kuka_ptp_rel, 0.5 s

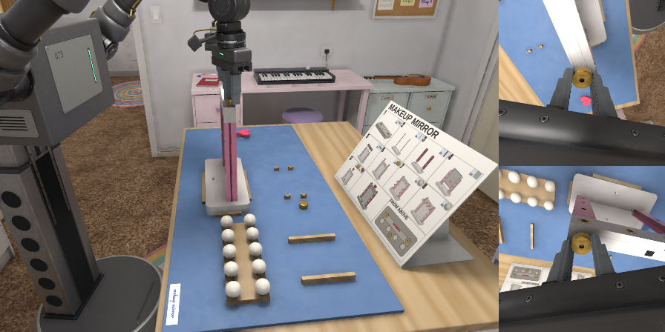R joints 129 2 -123 76 -70 45 123, 557 -87 1135, 0 0 -100, -61 79 0, 25. L joints 138 8 -130 95 -54 45 -116, 511 117 1137, 0 0 -100, -94 35 0, 25. Torso joints 714. Base. Camera 672 -888 1386, -8 87 -48, 100 9 0

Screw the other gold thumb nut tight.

R: PTP_REL {A1 -1.24, A2 0.17, A3 2.48, A4 -1.47, A5 -3.91, A6 -1.22, A7 30.71}
R: GRIP(40.3)
L: PTP_REL {A1 1.45, A2 -0.70, A3 -2.63, A4 0.87, A5 3.88, A6 0.47, A7 -31.18}
L: GRIP(40.3)
